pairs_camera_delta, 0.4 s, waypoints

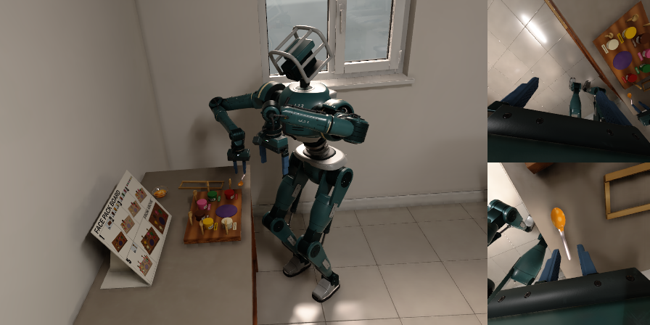R -17 45 1960, 9 87 48, -98 0 19, 33. L 111 9 1365, 9 88 48, -59 -34 74, 110. Base. Camera 1017, -9 -88 -47

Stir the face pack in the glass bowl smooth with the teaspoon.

R: position x=+3 y=+8 z=+4 rotation rx=+0.1 ry=-0.2 rz=-0.1 | L: position x=+0 y=+0 z=+0 | base forward=+0 left=+0 turn_left=+0.0
